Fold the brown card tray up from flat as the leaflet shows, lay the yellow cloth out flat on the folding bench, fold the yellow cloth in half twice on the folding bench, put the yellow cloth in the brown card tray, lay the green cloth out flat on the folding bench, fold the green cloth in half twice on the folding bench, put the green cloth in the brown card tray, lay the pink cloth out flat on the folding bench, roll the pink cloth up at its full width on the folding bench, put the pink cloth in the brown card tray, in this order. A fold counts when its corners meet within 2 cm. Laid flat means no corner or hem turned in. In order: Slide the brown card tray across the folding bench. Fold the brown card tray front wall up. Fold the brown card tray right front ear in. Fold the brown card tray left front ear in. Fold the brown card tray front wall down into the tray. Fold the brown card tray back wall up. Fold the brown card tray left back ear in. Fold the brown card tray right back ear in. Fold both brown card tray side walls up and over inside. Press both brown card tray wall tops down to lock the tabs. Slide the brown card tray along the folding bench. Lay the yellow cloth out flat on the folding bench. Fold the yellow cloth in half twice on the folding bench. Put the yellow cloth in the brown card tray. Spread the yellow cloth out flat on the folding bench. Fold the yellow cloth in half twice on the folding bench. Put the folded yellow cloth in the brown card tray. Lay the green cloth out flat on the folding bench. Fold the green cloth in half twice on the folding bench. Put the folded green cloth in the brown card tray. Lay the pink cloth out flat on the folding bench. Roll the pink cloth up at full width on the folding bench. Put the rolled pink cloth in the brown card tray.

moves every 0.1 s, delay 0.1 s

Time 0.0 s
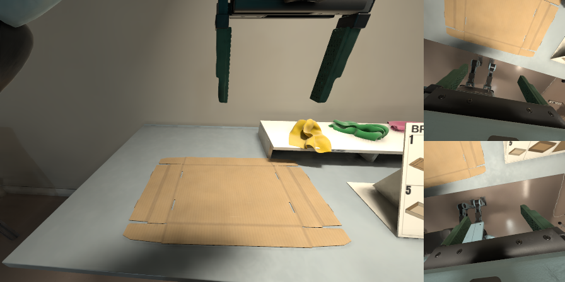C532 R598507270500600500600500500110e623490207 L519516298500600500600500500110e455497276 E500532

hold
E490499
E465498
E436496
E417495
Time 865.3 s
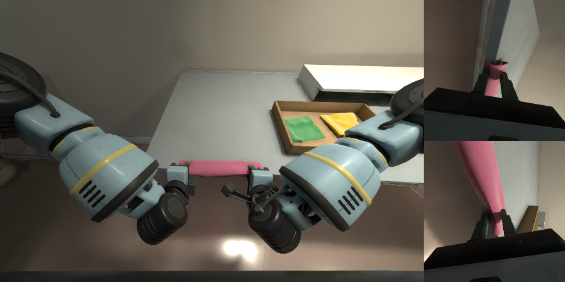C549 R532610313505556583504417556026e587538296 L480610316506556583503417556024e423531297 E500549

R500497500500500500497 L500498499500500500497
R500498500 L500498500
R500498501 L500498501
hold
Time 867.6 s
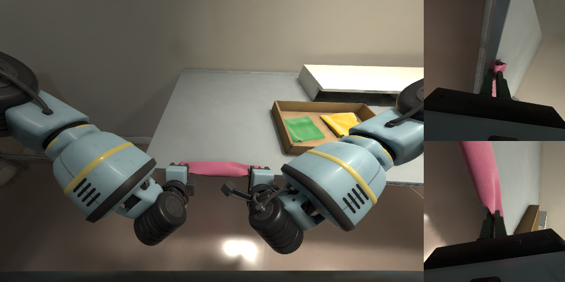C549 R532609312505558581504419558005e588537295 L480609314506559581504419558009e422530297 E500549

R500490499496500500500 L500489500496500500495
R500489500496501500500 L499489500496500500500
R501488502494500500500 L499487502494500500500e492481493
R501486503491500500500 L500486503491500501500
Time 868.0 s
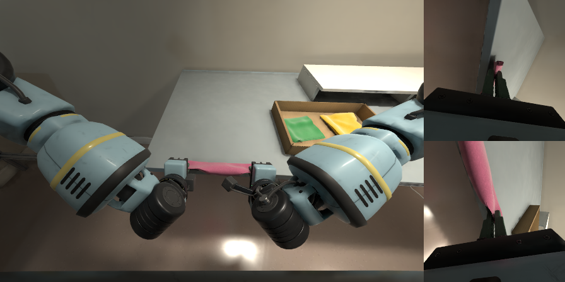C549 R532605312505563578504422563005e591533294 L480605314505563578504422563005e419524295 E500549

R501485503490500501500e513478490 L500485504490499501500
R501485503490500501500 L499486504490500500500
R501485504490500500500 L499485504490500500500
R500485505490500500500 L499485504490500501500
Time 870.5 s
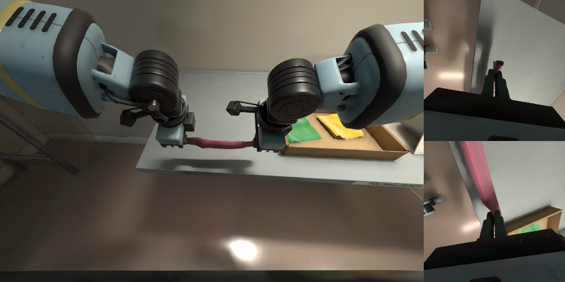C549 R533585321502595531506469595004e603515283 L480583323502595531506469595005e406509286 E500549

B503480500
B504478500
B504475500
B504473500
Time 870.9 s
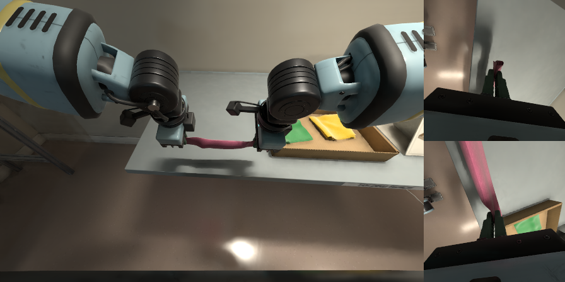C549 R533585321502595531506469595004e602515283 L480583323502595531506469595005e406509286 E500549

R501500500 B504471500
B505469500
B505467500
L500500500 B505465500
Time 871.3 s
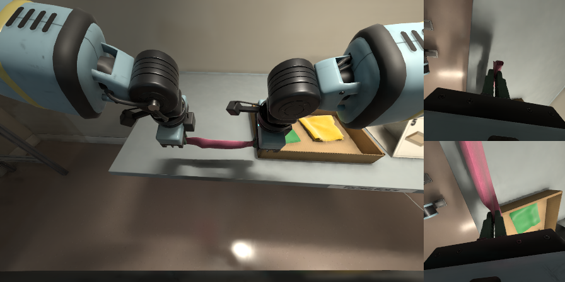C549 R533585321502595531506469595004e602515283 L480583323502595531506469595005e405509286 E500549

B505464500
B505464500
B506463500
B506462501
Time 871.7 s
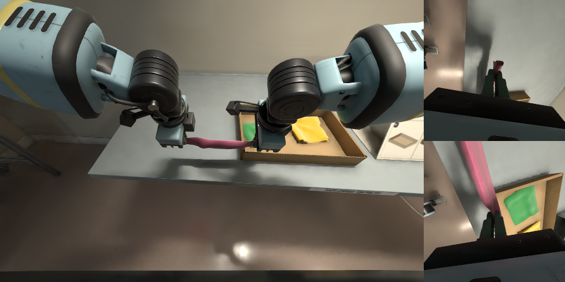C549 R533585321502595531506469595004e602515283 L480583323502595531506469595005e405509286 E500549

B506461501
B506461500
B506462500
B505462500
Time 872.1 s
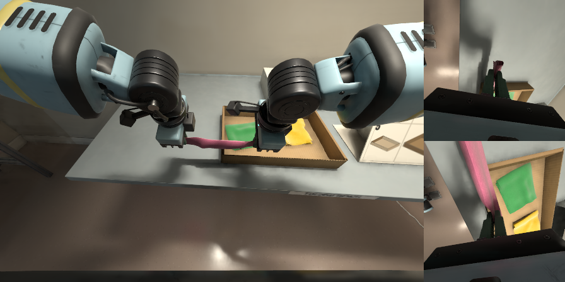C549 R533585321502595531506469595004e601515283 L480583323502595531506469595005e405509286 E500549

B505462500
B506463500
B506464500
B505466500
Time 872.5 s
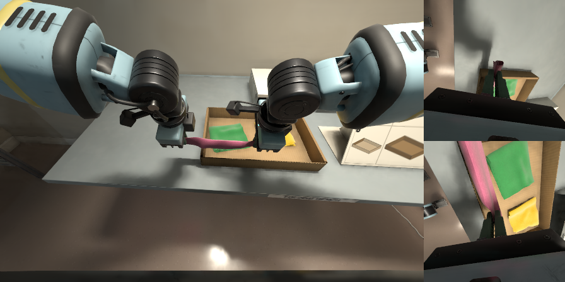C549 R532585322502595531506469595004e601515283 L480583323502595531506469595005e405509286 E500549

B505467500
B505469500
B504471500
B504473500
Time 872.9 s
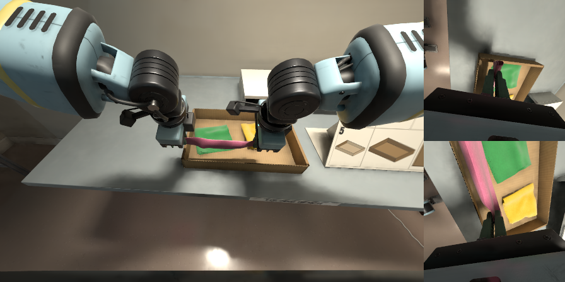C549 R533585321502595531506469595004e602515283 L480583323502595531506469595005e405509286 E500549

B504475500
B503477500
B503480500
B503482500
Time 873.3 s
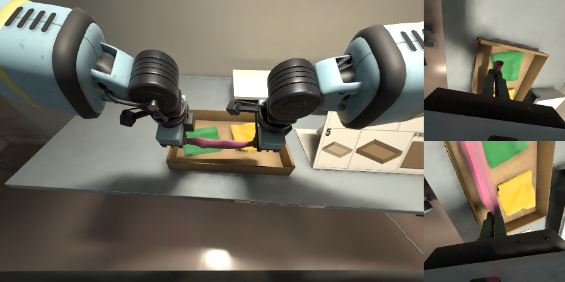C549 R533585321502595531506469595004e602515283 L480583323502595531506469595005e406509286 E500549

B502485500
B502488500
B501491500
B501494500
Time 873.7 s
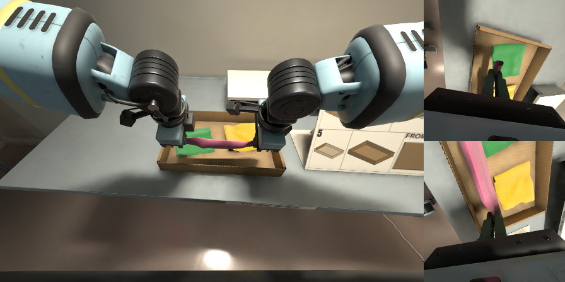C549 R533585321502595531506469595004e603515283 L480583323502595531506469595005e406509286 E500549

hold
hold
hold
hold
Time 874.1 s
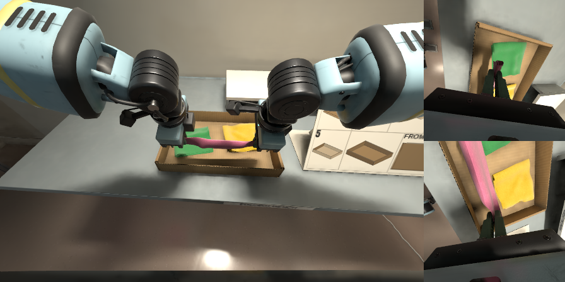C549 R533585321502595531506469595004e604515283 L480583323502595531506469595005e407509286 E500549

hold
R506506502502500500500 L507506501499500500500
R511512503503500500500 L513513501498500500500
R514515503503500500500 L516516501498500501500
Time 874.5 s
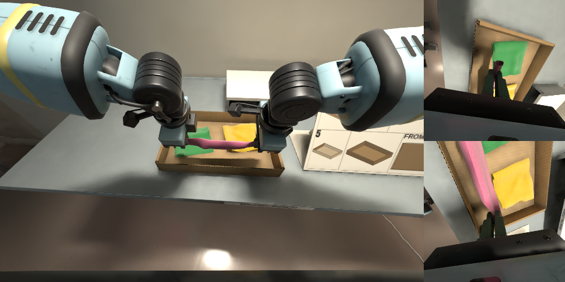C549 R534587322502595532506468594004e605516283 L482585323502596530506470595005e408510287 E500549

R514514504503500500500 L515515501498501500500
R508515502503500500500 L509516501
R502516501 L502517501499500500500
R499517502502500499500 L499518501
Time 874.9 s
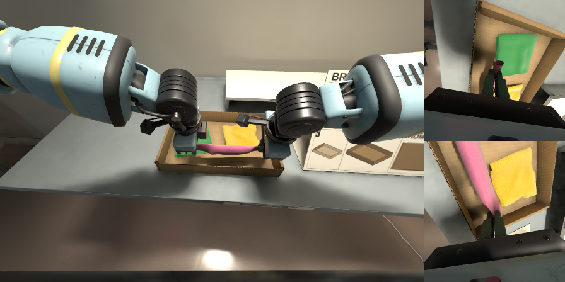C549 R539594323502593536506464593004e608520282 L486592323502596527507473596005e414514291 E500549

R500518502 L499518501499500500500
R501517502501500500500e496506504 L499518501
R501515502501500500500 L500516501
R500509501 L500510500
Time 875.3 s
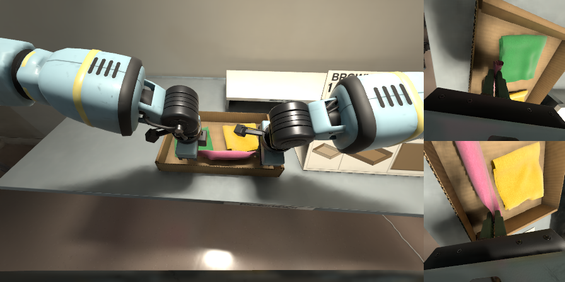C549 R539602324503592538506462592004e607524284 L486600324502596526507474596005e415518293 E500549

hold
R500500500
hold
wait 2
R500504499502500500500 L500505499
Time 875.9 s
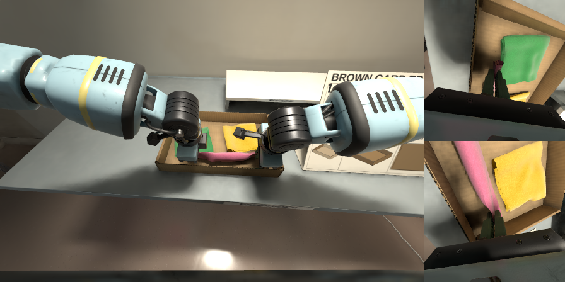C549 R539603324503592539506461592004e607525285 L486602324502596526507474596005e416520293 E500549

R500507498504500500500 L500510497
R500507498504500500500 L500510496499500500500
R500504498503500500500 L500507497
R500503498502500500500 L500505498
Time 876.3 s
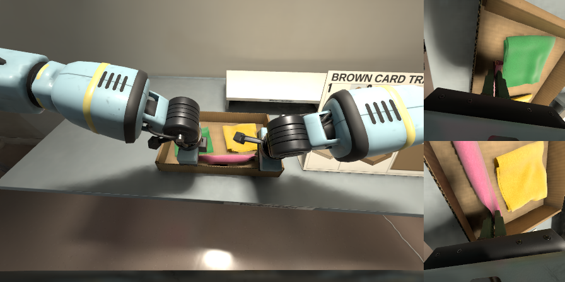C549 R539606324503590543506457590004e607527285 L486605323502597526507474596005e416521294 E500549

R500503497502500500500 L500505498
R500503497502500500500 L500505497
R500503498502501500500 L500505497
hold
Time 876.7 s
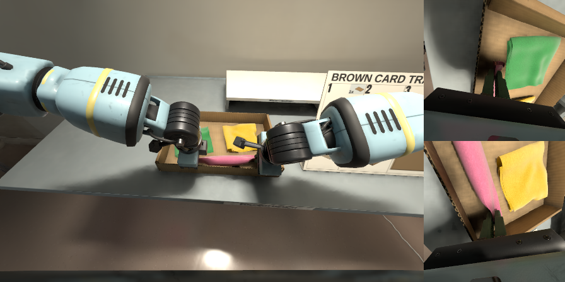C549 R539607323502589546506454589004e607528285 L486607322502597526507474596005e416523294 E500549

hold
hold
R500502501500499499514 L500503500499500500515
R500503502500500499516 L500503501
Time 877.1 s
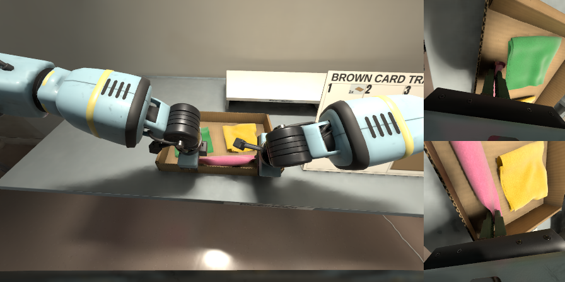C549 R539607322503588547506453588005e607528286 L486607322502596526507474596005e416523294 E500549

R499499503499500500500 L500500503500500500500
R499494503498500501511 L500495503500500500511
R500491503498500501500 L501493503499500500500
R501490501497500500504 L501492504498500500504
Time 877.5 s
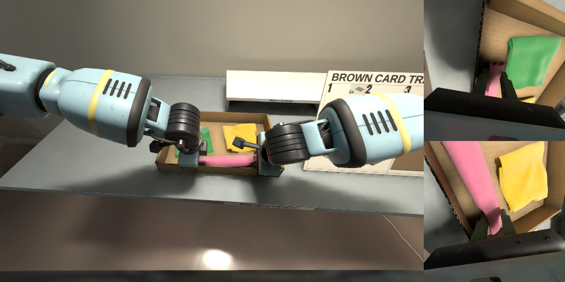C549 R538607323503589546506454589032e607528286 L486607322502597526507474596032e416523294 E500549

R501488498497500500500 L500490502498500500500
R500487496496500500504 L500489499498500500504
R500487494495500500500 L500489498498500500500
R500486495495500500504 L500488499498500500504
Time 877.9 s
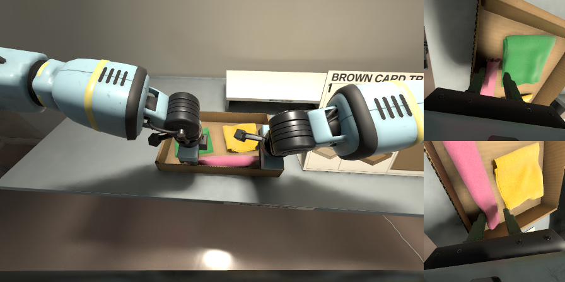C549 R539602323503591541506459591040e608525284 L487603323502597523507477597040e416521294 E500549

R500485497495500501500 L499486501497500500500
R500485499493500501503 L499484501497500501503
R500485501492500500500 L500483501497500501500
R500484501492500500503e497490498 L501482501497500500503
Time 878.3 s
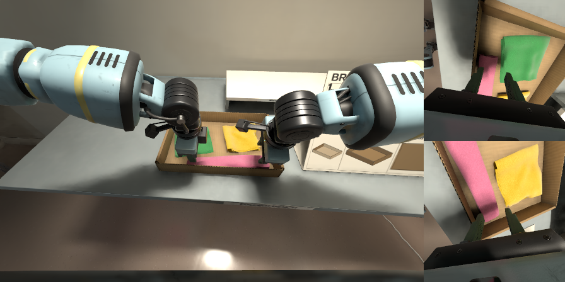C549 R539595321502594533506467594047e609521283 L486597323501598519507481598047e415519293 E500549

R499484500493500501500e498490498 L500483502497500500500e501491497
R499485500493500501500 L500484502497500500500
R500491500 L501490501
L500498500
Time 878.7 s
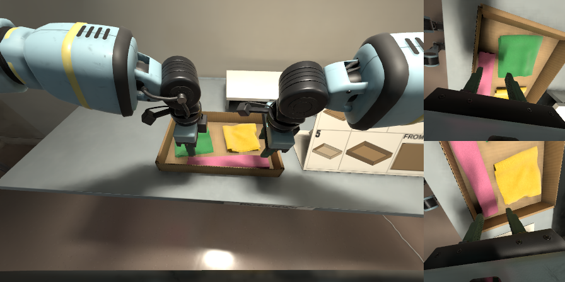C549 R538588322501598522507478597050e608518282 L486589324501599515507485599050e415516292 E500549

hold
hold
R502493495499500500515 L497492496501500500515
R504486490498500500530 L495485491502500500530
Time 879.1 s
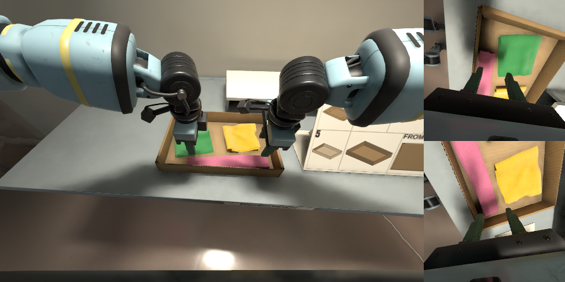C549 R538587321501598521506479598050e608518282 L486588324501599514507486599050e415515291 E500549

R504483488498500500500 L495481489502500500500
R504484487498500500518 L495482489502500500517
R507486485 L492485486
R509488482500500499508 L488489481501500500507
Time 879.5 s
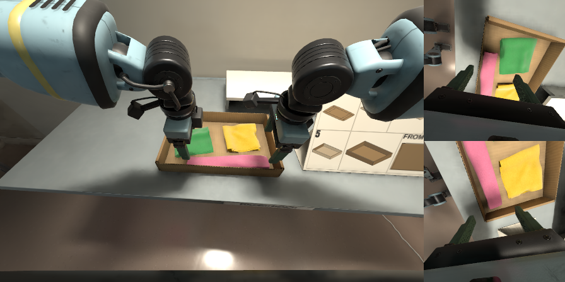C549 R540580316501598518506482598087e611515279 L484580319501598518507482598088e411511288 E500549

R510489480 L487489480501500500500
R510488480501500500507e514502486 L487489480501500500508
R510489480e515504486 L488489480
R511489479501500500508e514506488 L487489479501500501507
